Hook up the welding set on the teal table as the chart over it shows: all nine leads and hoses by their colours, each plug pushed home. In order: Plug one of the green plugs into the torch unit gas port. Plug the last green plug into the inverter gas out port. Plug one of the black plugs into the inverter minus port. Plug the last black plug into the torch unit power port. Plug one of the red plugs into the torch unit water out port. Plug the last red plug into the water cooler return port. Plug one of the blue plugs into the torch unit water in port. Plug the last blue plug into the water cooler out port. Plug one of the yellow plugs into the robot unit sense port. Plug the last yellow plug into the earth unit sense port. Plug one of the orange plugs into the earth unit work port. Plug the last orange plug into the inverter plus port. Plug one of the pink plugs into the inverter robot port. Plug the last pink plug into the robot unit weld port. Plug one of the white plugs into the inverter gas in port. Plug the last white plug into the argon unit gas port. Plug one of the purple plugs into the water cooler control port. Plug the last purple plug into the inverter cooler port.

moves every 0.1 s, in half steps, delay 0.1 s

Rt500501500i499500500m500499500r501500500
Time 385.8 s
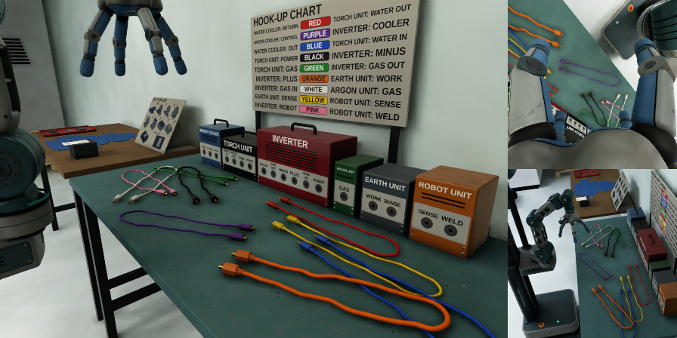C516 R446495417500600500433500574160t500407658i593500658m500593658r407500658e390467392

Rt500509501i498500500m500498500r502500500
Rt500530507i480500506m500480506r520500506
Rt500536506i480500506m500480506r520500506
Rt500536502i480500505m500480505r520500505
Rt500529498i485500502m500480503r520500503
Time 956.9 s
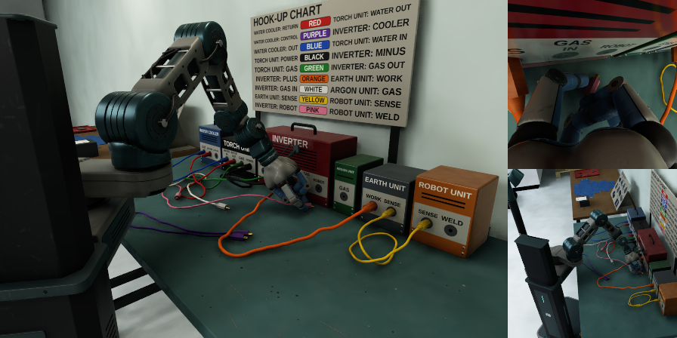C516 R536592477559580489481500402023t500480657i487500630m500521657r523500597e471482457

Rt500504500m500495500
Rm500495500
Rt500503500m500495500
R500504500t500503500m500494499
Rm500493498
Rt500503498m500493496
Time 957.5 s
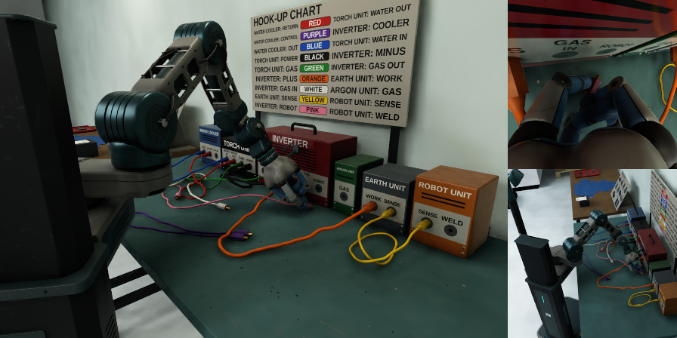C516 R536592477559580489481500402013t500484659i487500630m500517659r523500597e471482456

Rt500502497m500493496
Rt500501496m500495496
Rt500502496
hold
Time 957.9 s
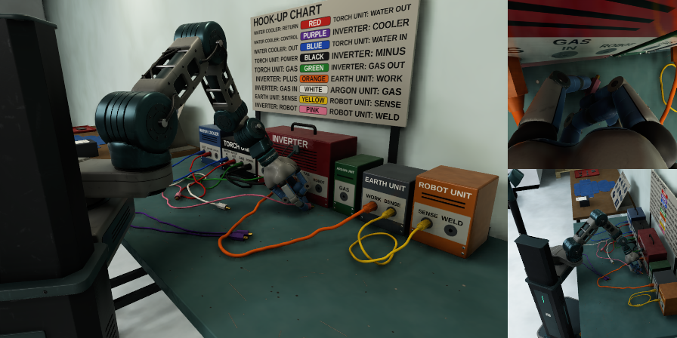C516 R536592477559580489481500402013t500483656i487500630m500516657r523500597e471482457

Rt500504499
Rt500507501m500488494
hold
Rt500508501
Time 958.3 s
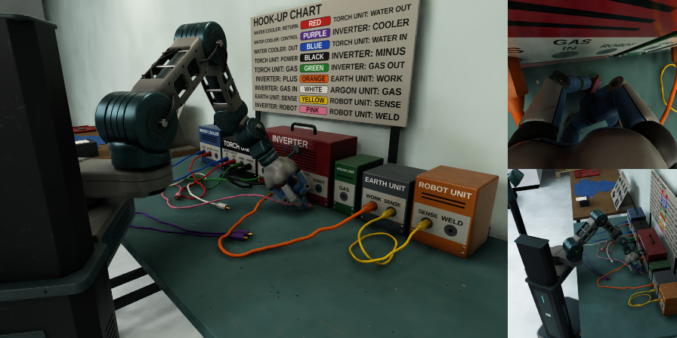C516 R536592477559580489482500402012t500485657i487500630m500516657r523500597e471482457

Rt500508500
Rt500508498
Rt500508496
Rt500504496
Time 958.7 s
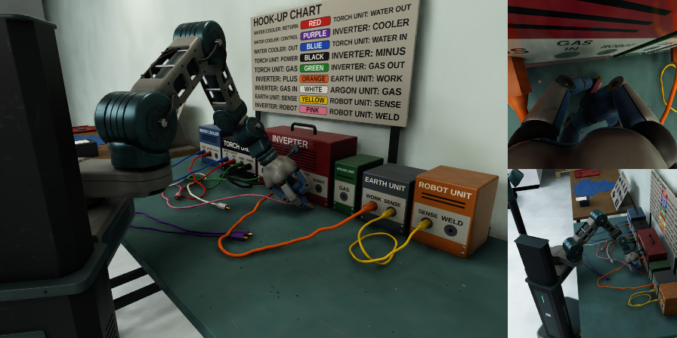C516 R536592477559580489482500402011t500487660i487500630m500517658r523500597e471482456

R501506498t500499497
hold
hold
hold
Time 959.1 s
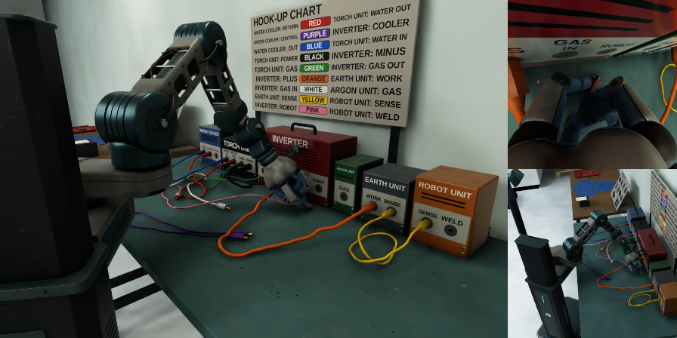C516 R536592477559580489481500402012t500484658i487500630m500515657r523500597e471482456

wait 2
Rt500505500
Rt500507500m500488494
Rt500509499
Rt500511497
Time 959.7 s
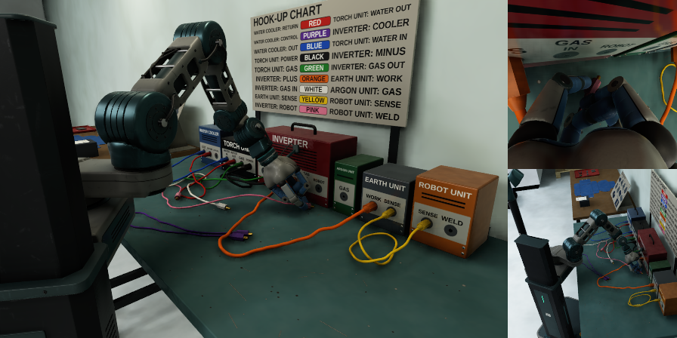C516 R536592477559580489482500402012t500485659i487500630m500515657r523500597e471482456

Rt500511494
Rt500510493
Rt500506495
hold
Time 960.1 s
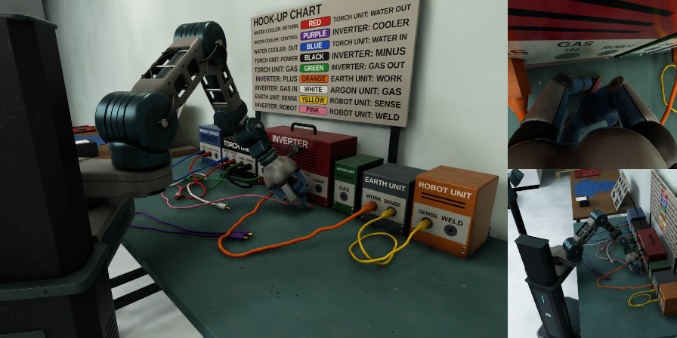C516 R536592477559580489482500402011t500486658i487500630m500516658r523500597e471482457

hold
hold
R492496488
R484488473
R478482458500502497500t500502499
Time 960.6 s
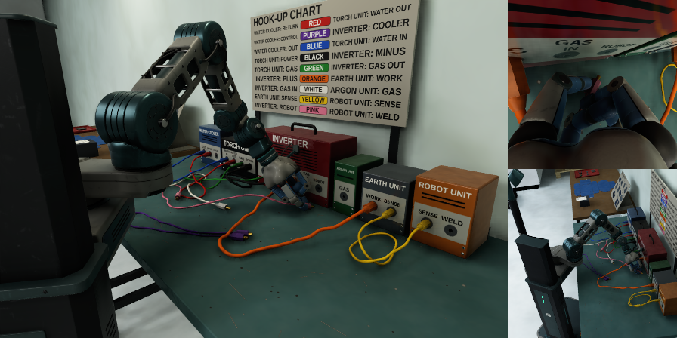C516 R536592477559580489482500402012t500485658i487500630m500516657r523500597e471481456

R476482448500502494500t500503499
R476486442498504493500t500505498
R480492438498504493500t500508498
R482498438497504492500t500512495
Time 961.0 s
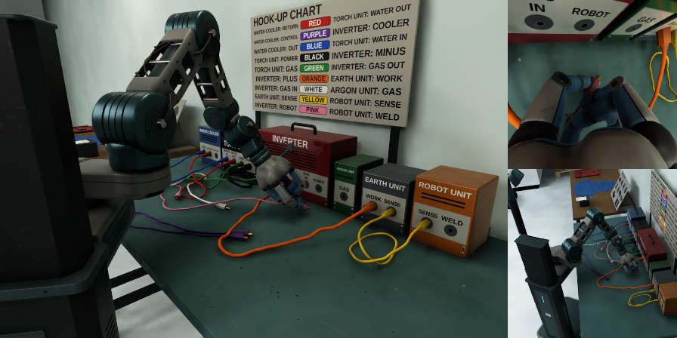C516 R530588465562578488480500402012t500483659i487500630m500514656r523500597e467476450

R486500436497504492500t500514493
R490504441498504493500
R496508446497504495500
R502514454497504495500e504514493
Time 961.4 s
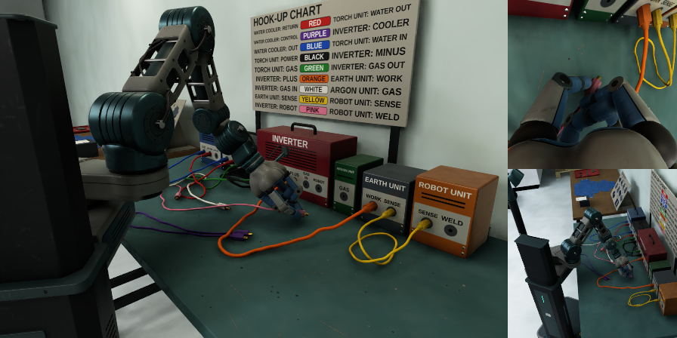C516 R528588453565574485478500403011t500485658i487500630m500515657r523500597e466475448

R507514464498504496500
R508516475
R509514487
R508510494498500499500
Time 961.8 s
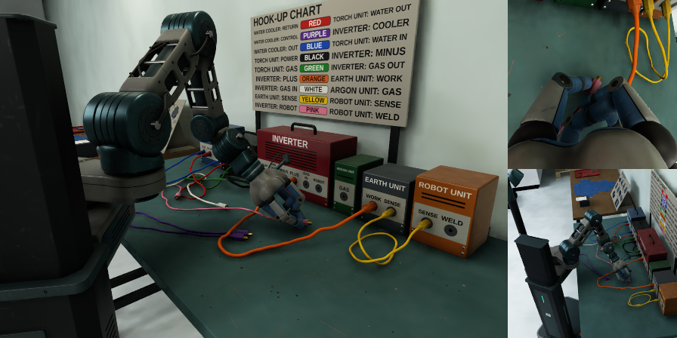C516 R529591445567572483475500403011t500486658i487500630m500516657r523500597e467479447

hold
R500500500t500501499
hold
Rt500503498
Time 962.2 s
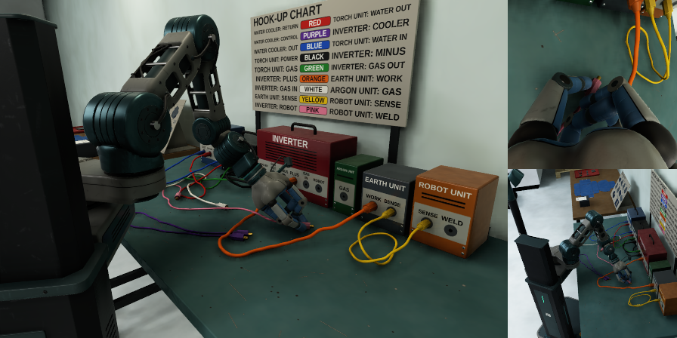C516 R530592445567572482475499403012t500485658i487500630m500516657r523500597e468480448

Rt500507497
Rt500511496
Rt500496498m500505500
Rt500493499
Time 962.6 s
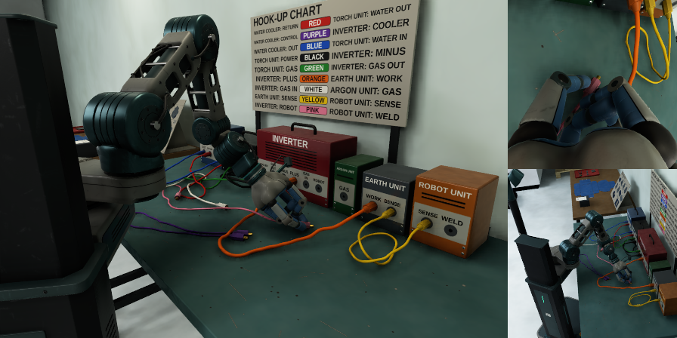C516 R530592445567572482475499403012t500483659i487500630m500513656r523500597e468480448

Rt500493498m500505499
Rt500492500m500505499
Rt500498501m500505500
Rm500503501
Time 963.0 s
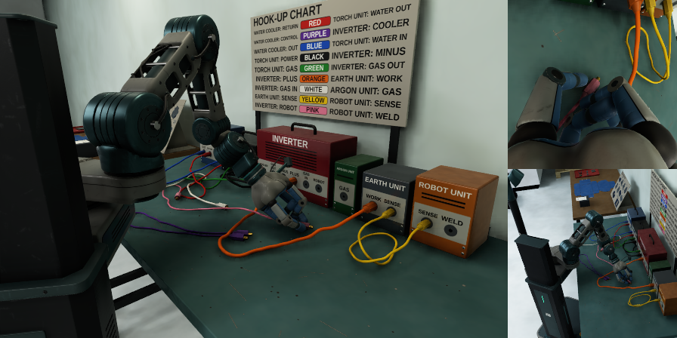C516 R530592445567572482475499403025t500475657i487500630m500519655r523500597e468480448

Rt500502501
Rt500503501
Rt500504501
hold
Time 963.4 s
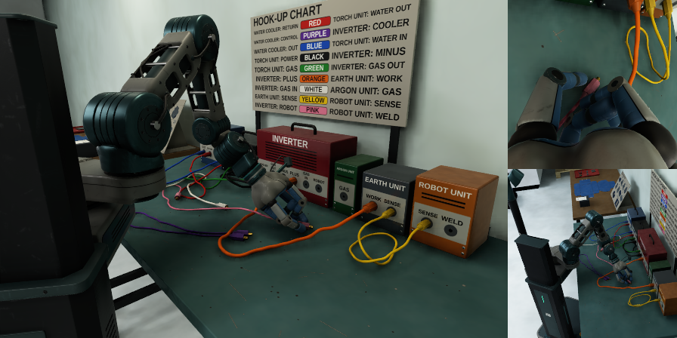C516 R530592445567572482475499403028t500476658i487500630m500522656r523500597e468480448

hold
Rt500500499
Rt500498499
Rt500496499
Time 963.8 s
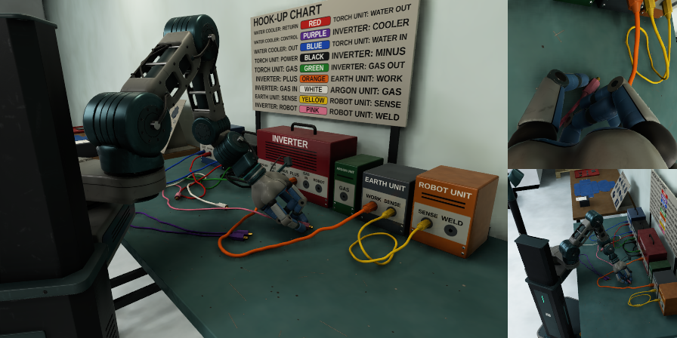C516 R530592445567572483475499403025t500478659i487500630m500522656r523500597e468480448

R506496500500506497500t500495499
R510492501500512494500t500495500
R510496503498520490500t500499501e496522520
R509502505496524489500t500502501
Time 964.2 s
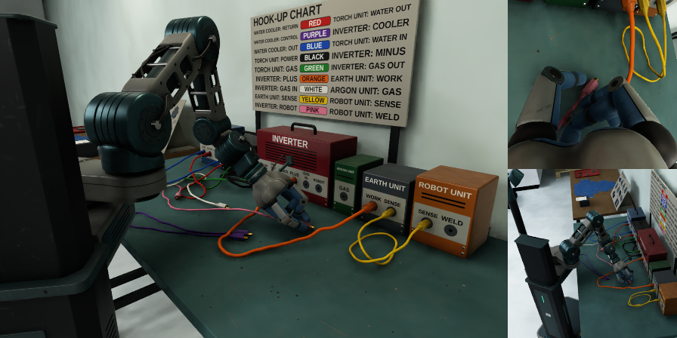C516 R532591445568569477468500405030t500473658i487500630m500522656r523500597e468482450

R505506504496518489500t500504500
R503510503498510493500
R498510499
R500508500500502500500
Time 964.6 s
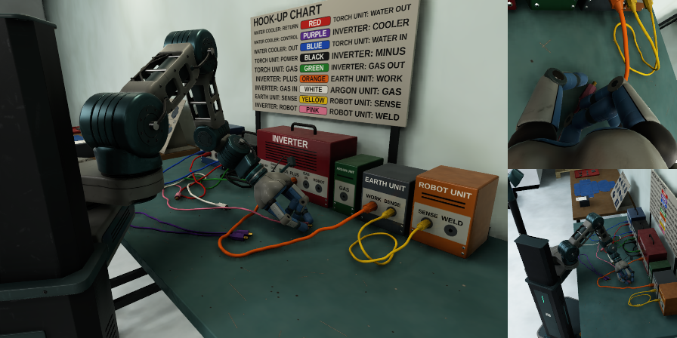C516 R532592445569565469459501409027t500476658i486500627m500522656r523500597e466487451

Re493514489
hold
hold
hold
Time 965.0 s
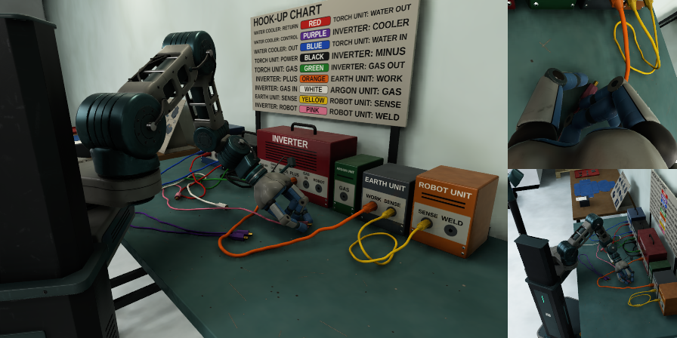C516 R532592445569566469458501409027t500476658i486500627m500522656r523500596e466488450

hold
hold
R501504498
hold
hold
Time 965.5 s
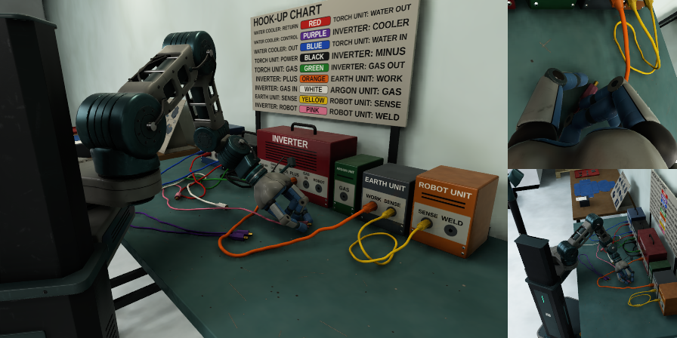C516 R532592445569566469458501409027t500476658i486500627m500522656r523500596e466487450

hold
R501506498
hold
R501508498
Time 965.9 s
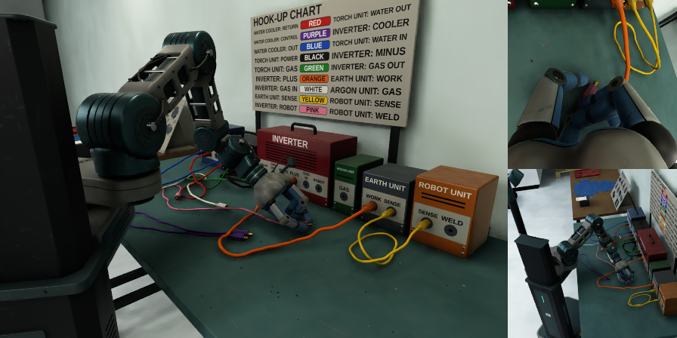C516 R532592445569566469458501409027t500476658i486500627m500522656r523500596e466487450

hold
hold
hold
hold
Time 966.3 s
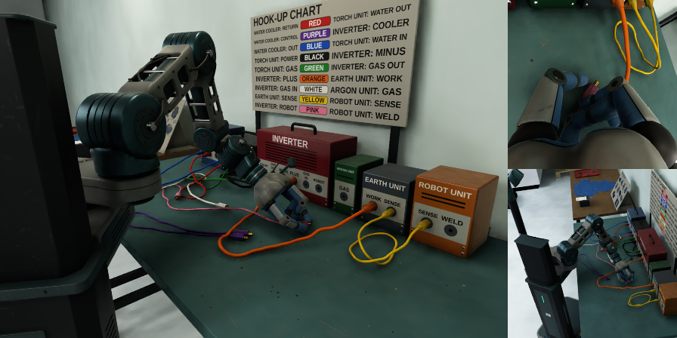C516 R532592445569566469458501409027t500476658i486500626m500522656r523500596e466488450

R503504500
R503502500
hold
hold
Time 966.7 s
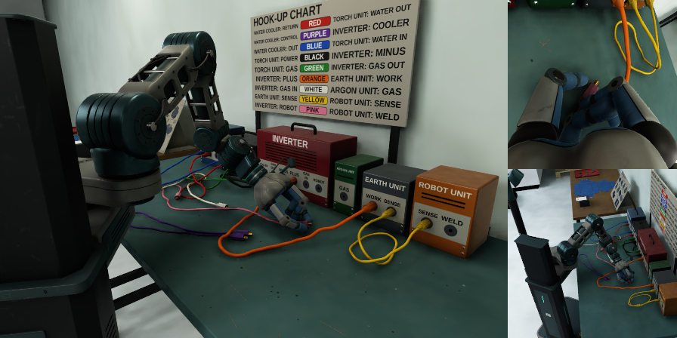C516 R532592445569566469458501409027t500476658i486500627m500522656r523500596e466488450

hold
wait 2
Rt500510499m500493499
hold
Rm500492498
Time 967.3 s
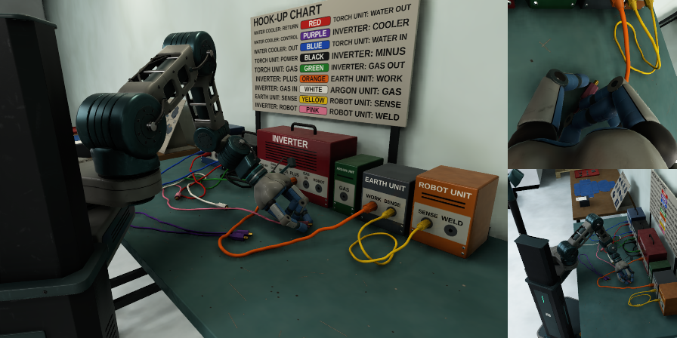C516 R532592445569566469458500409018t500482658i486500627m500519656r523500596e466488450

Rt500505500m500492498
Rt500506499m500491497
Rt500508498
Rt500509496
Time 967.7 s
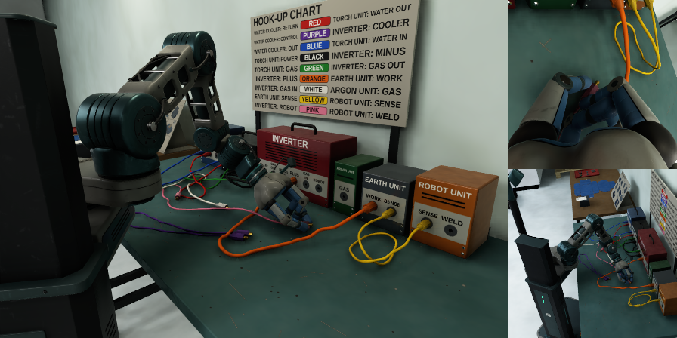C516 R532592445569566469458501409012t500485659i486500627m500516656r523500596e466488450

Rt500510494
Rt500509494m500491496
hold
hold
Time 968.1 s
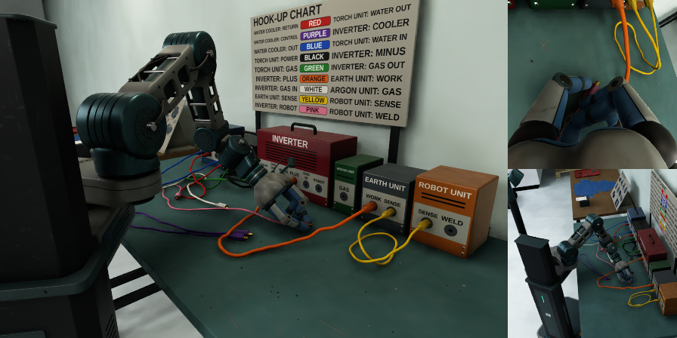C516 R532592445569566469458501409012t500486658i486500627m500516657r523500596e466488450

hold
Rt500502499m500489495
hold
Rt500504499
Rt500507497
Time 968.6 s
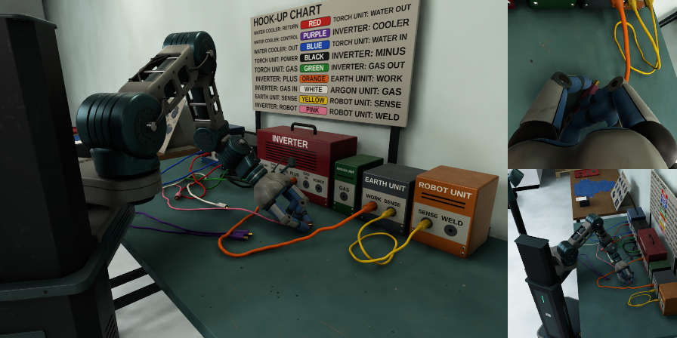C516 R532592445569566469458501409012t500484658i486500627m500515656r523500596e466488450

Rt500509496
Rt500511495
hold
hold
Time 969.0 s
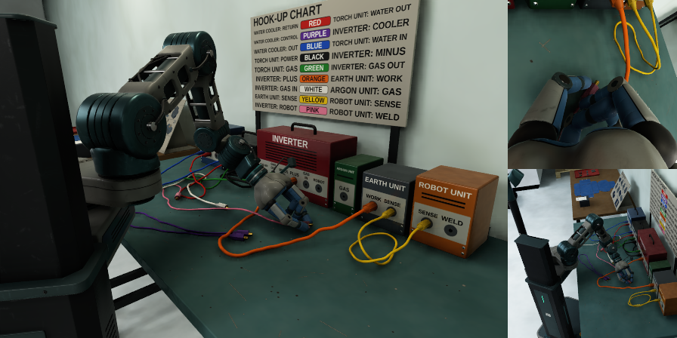C516 R532592445569566469458501409012t500485658i486500627m500515657r523500596e466488450

hold
R490492494e488496487
R479478490498498499500
R471462488500488500500t500501499
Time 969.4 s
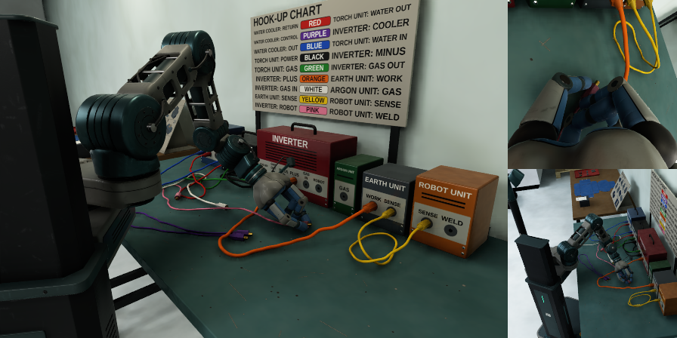C516 R531591444569566469459500409012t500485658i486500628m500516657r523500597e465487449

R470456492500476503500t500502498
R470454501499468504500t500504498
R474454515500462506500t500508496i499500499
R486458538500456506500t500510495
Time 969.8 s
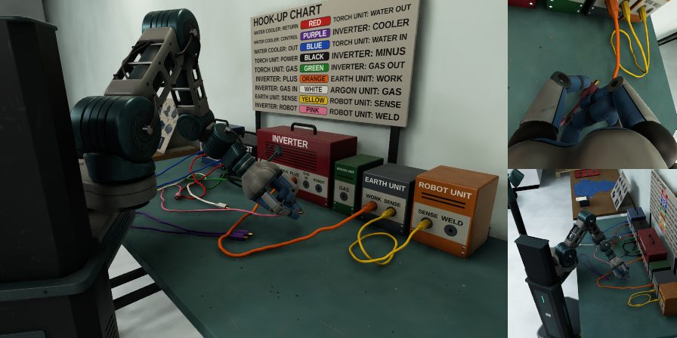C516 R525582444572567482476500403012t500483659i487500629m500514656r523500597e459478441

R500468552500454506500t500513494
R515480565500450506500
R527492570499448507500
R535500567499448507500t500501500
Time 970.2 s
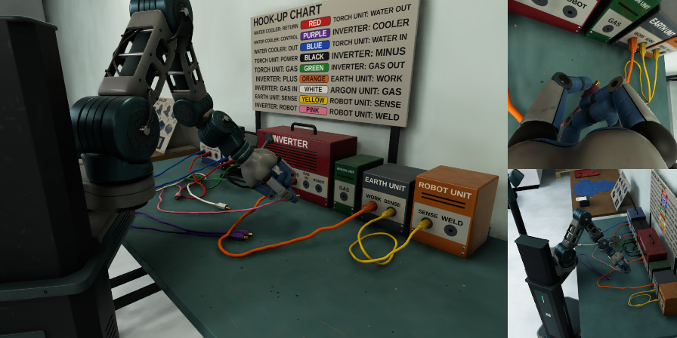C516 R526576456571570507510499400011t500486657i487500629m500516657r523500597e457469431

R539506562500448506500
R541510556500452506500
R542514549499456504500t500506497
R543516542499460504500t500510495m500491495
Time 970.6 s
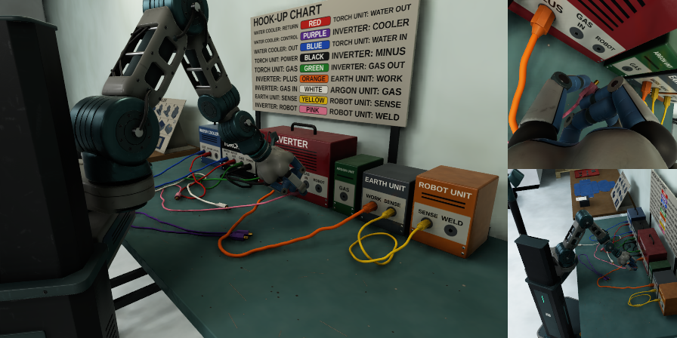C516 R533578469562573529543499410012t500482659i487500629m500513656r523500597e465469426

R540514534500464503500t500513493m500490495
R532512524500476503500
R523510517502488501500
R511508512502494501500
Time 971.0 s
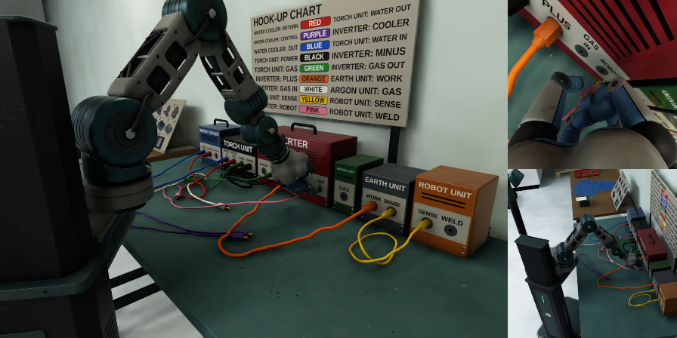C516 R541581477553574541562499421011t500485658i487500629m500515657r523500597e475473423

hold
hold
hold
hold
hold
